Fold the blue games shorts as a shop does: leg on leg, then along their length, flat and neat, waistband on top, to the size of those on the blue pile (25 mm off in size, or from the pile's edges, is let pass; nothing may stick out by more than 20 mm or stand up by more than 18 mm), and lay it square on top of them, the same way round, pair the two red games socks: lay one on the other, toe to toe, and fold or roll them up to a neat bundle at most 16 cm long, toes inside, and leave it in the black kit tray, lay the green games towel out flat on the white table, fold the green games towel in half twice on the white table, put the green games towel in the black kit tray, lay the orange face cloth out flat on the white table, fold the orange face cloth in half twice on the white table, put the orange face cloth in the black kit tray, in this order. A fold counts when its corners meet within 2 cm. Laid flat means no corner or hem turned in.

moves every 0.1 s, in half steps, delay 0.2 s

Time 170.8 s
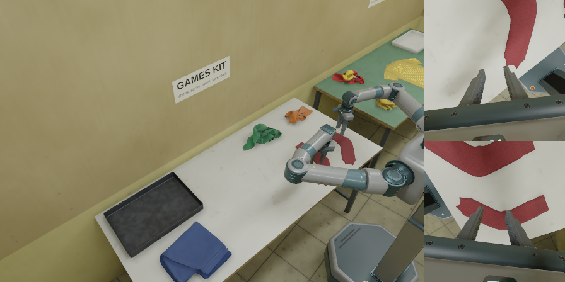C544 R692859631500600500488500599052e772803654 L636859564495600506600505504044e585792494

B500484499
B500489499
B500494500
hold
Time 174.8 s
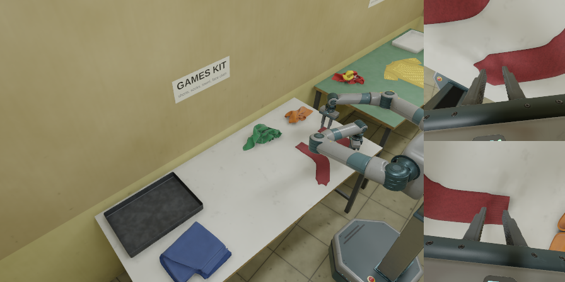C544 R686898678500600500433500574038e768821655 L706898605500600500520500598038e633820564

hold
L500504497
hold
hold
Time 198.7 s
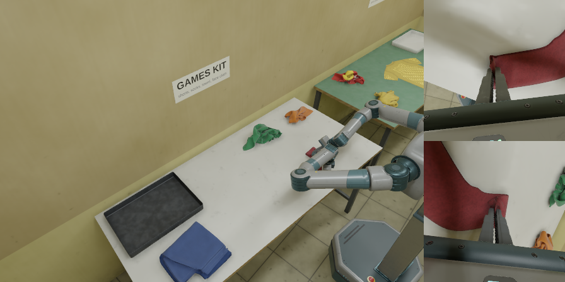C544 R653898620465584542446445564005e742827643 L653902566501600505527495596006e595820501

R514500488
R514498488
R515498486
R512498487
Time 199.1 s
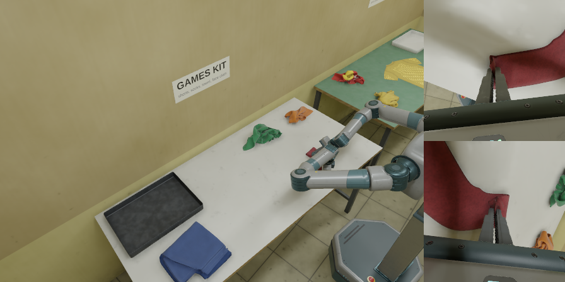C544 R654898619465584542446445564005e743827643 L653902566502600505527495596006e595820501

R510498490
hold
hold
hold
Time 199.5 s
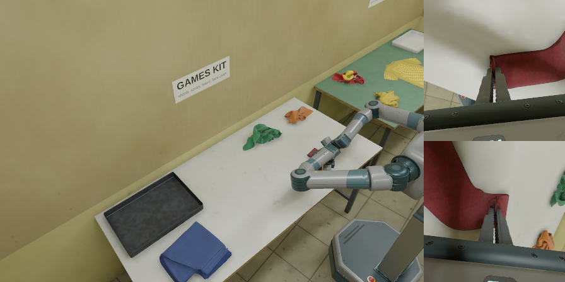C544 R656898617465584542446445564005e743828643 L653902566502600505527495596006e595820501

hold
hold
R501498498500500500521
hold
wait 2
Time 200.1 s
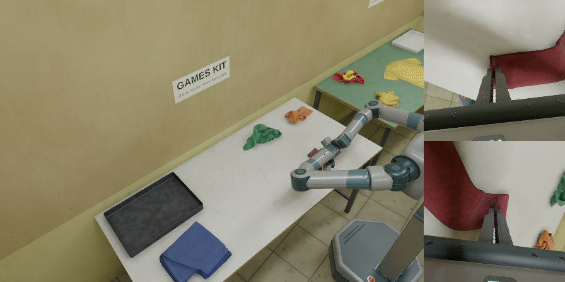C544 R656898617465584542446445564024e743828643 L653902566502600505527495596006e595820501

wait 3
R502498501
R502496501
R503496500
R504492498
R508488493
R511480488
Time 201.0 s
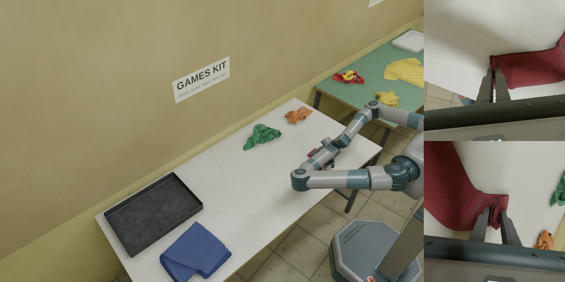C544 R655898617465584542446445564026e743828643 L653902566502600505527495596006e595820501

R514474485
R516470485e498478506
R515468486498500499500e498478506
R516466492495502496500
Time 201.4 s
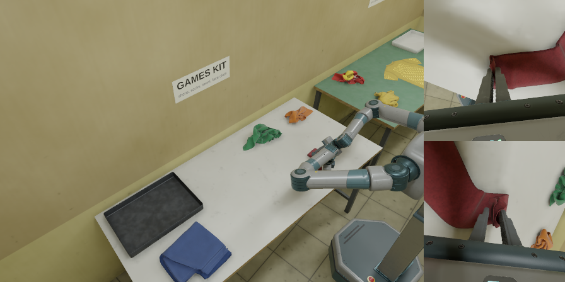C544 R657895615465584542446445564026e743827643 L653902566502600505527495596006e595820501

R518464499491506496500
R525462506486510495500
R535460514484512495500
R543458522482512494500
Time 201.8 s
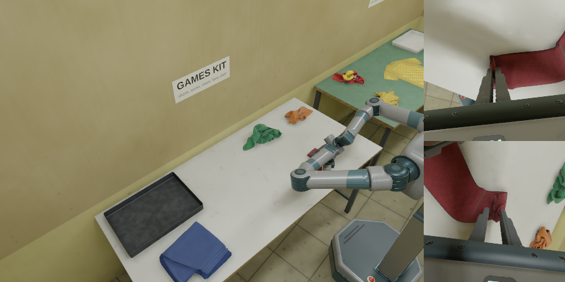C544 R660889614467586540446448567026e744822645 L653902566502600505527495596006e595821501

R550460527483512492500
R554462531483512492500 L502500497
R557466530483514492500 L502496497499502502500
R560470530482518494500 L503486500496504502500
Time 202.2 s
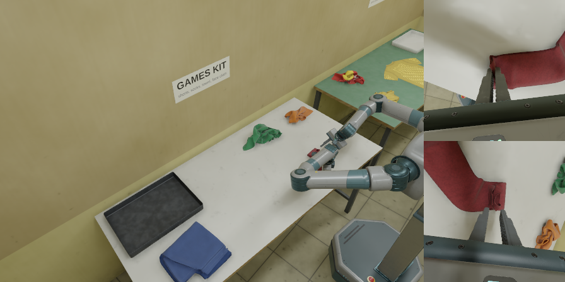C544 R665883617472590534449456574026e749819649 L653902566502600505527495596006e595821501

R563472530483522492500 L503474502493506502500e501476526
R569474532483526492500 L506460509490506503500
R575474534483526492500 L508452516486506505500
R580476533485528494500 L510448523484504505500
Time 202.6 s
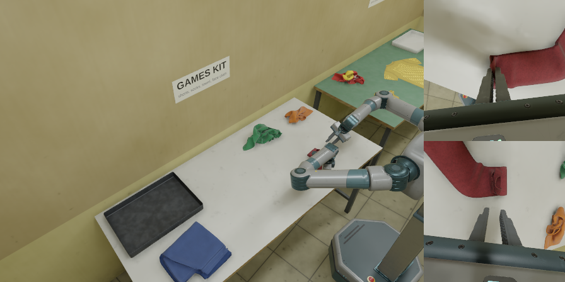C544 R675878622478594527455466583026e759816653 L653900566501600503529496596006e595819503

R588476533485528494500e576484522 L513450530481502506500
R592478534483528492500 L515454534480500507500
R596478535483528492500 L515462536480500507500
R601480536483526492500 L515472536480500507500
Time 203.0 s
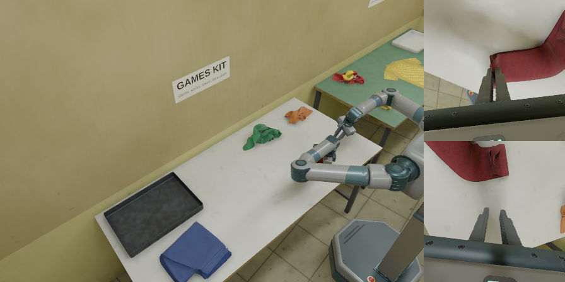C544 R690873628486597520470477593026e774813658 L654891571498600493531507595005e598812516

R607482538484526491500 L515480536477500508500
R611484539484528491500 L514486535478500509500
R616484539483528492500 L512490534478500509500
R617486538483526492500 L512498531480500507500
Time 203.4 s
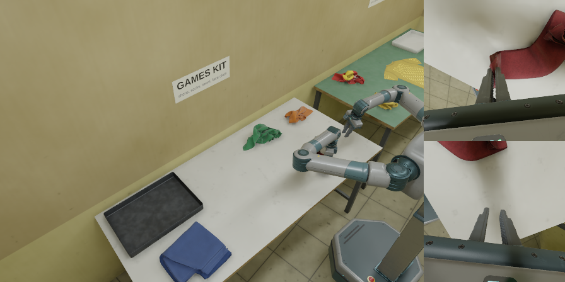C544 R705871634492599513482486597026e787812660 L656887576494598482531518593005e602810527

R612488537485524494500 L512508531480500507500
R597492530488520493500 L511514528480500507500
R570494523492516494500e570488490 L510520527480500507500e549506572
R545496514495510496500 L510524527480500507500e551498568
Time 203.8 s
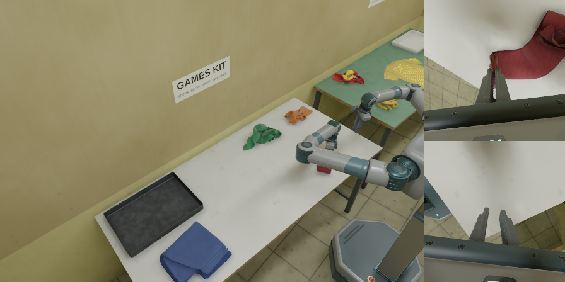C544 R726868642498600503499497600026e812810659 L658887583490594469529533590005e611810543

R524496505 L508528529480500507500e558492573
L510532527480500507500
L509534524482502507500
L507532520485502506500e552508551
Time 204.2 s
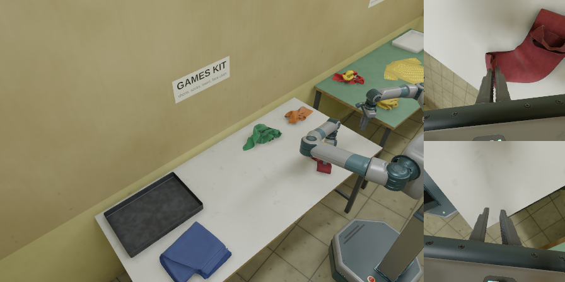C544 R734868644499600500505500600026e817809658 L660891587486590458528544585005e617809551

L506526515489500504500e543496542
L503516510e532494531
Le515498514
hold
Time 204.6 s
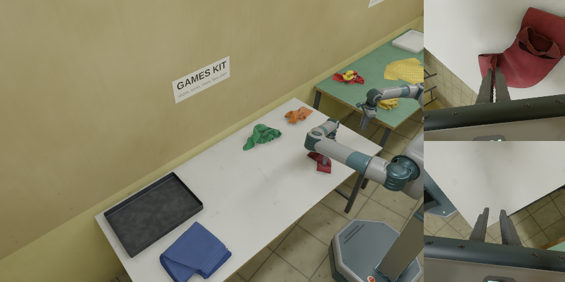C544 R734868644500600500505500600026e818809658 L661896591483584449526554580005e626810560

L500500497
hold
hold
hold
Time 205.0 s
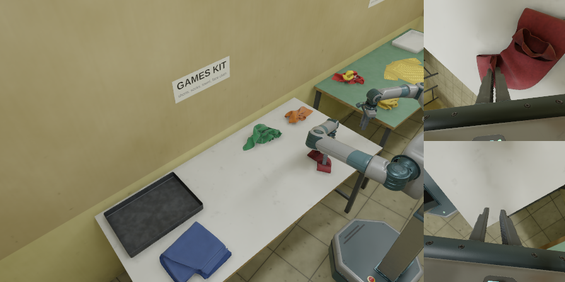C544 R734868644500600500505500600026e818809658 L661898592483584449526554580005e627810562

hold
hold
R496496495 L498498496
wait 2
L498498496
hold
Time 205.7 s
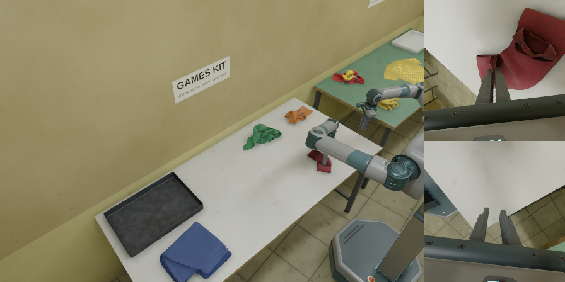C544 R734868644500600500505500600026e817809658 L661898592483584449526554580005e627810562

hold
hold
L500500497500500500529
hold
hold
L500498497
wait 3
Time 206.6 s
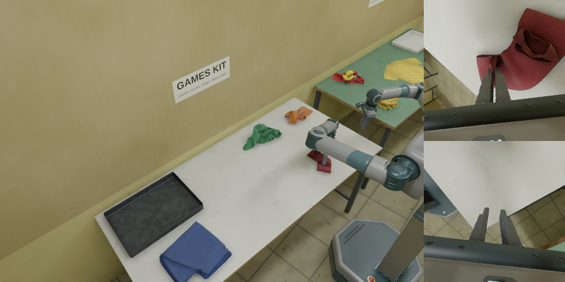C544 R734868644500600500505500600026e817809658 L661898592483584449526554580005e627810561

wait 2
L500498497
L500496497
L501494498
L501490498
L504480505
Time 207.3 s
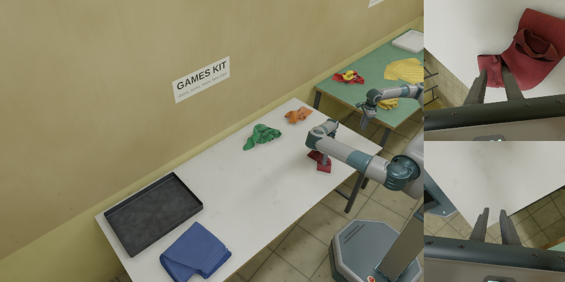C544 R734868644500600500505500600026e817809658 L661897592483584448526554580034e627810561

L506470515
L507462520501500498500
L506460519504500498500
L501460506516500495500
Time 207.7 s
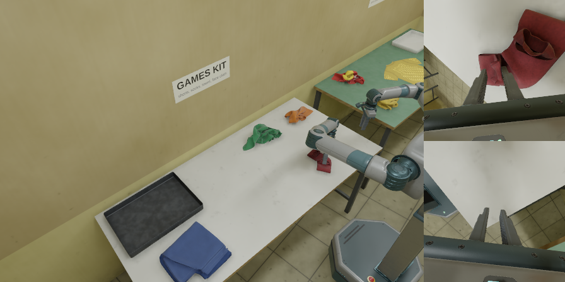C544 R734868644500600500505500600026e817809658 L662895593483584448526554580034e628808562

R500498497 L497462488529500492500
L490464470537500488500
L487470460540500487500e417466408
L487482458540500487500e420478403
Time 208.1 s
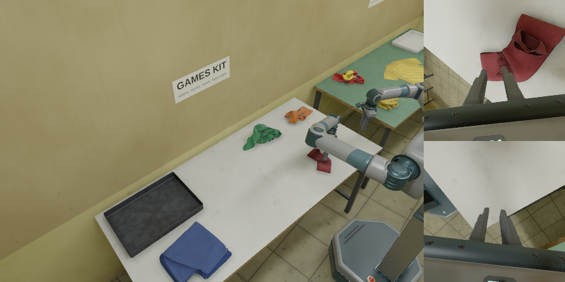C544 R734868644500600500505500600026e817809658 L662888595485588455527547584034e624803559

L488494459540500487500e425488396
L490506460538500486500
L489514462538500486500
L490522463535500486500
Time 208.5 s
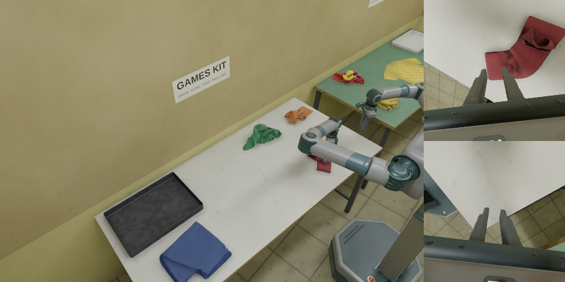C544 R734868644500600500505500600026e817809658 L660885589491597477530524592034e610799543

L491526466532500487500
L493524472524500491500
L496518479518500493500
L498512489
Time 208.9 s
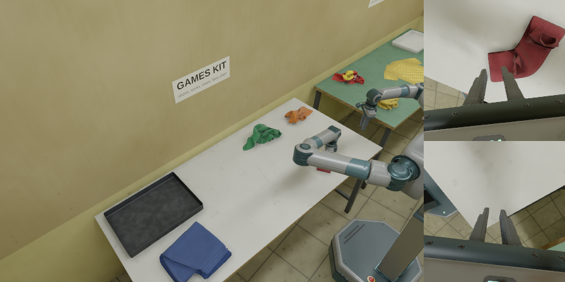C544 R734868644500600500505500600026e817809658 L658889583499600498531502595034e600802525

L499506494506500499500
hold
hold
hold
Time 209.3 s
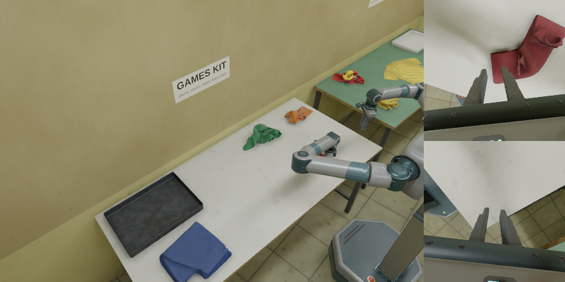C544 R734868644500600500505500600026e817809658 L657891580502600506531494595034e598805518

L503512502
L506526505497502500500
L507538508497504500500
L506540505497504500500
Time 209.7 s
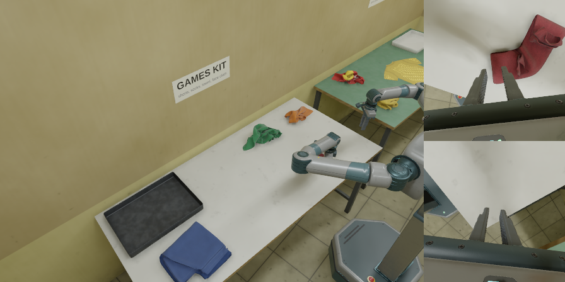C544 R734868644500600500505500600026e817809658 L657892581502600507531493595034e598806517

L503542502
L501540498
L501528498
L500514500
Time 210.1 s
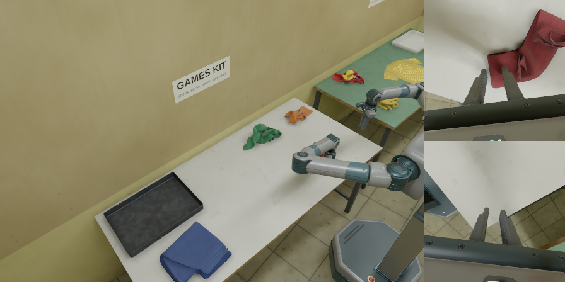C544 R734868644500600500505500600026e817809658 L658898582502600505533495594034e599810520

hold
hold
hold
hold
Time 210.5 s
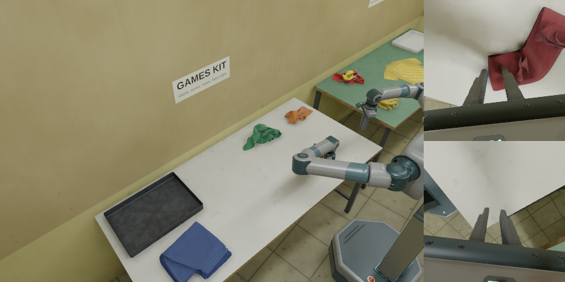C544 R734868644500600500505500600026e817809658 L658901582502600506533494594034e599812520

L502506501497500500497
L502506504
L502506504499500502497
L504506505500500500500
L503506502500500500497
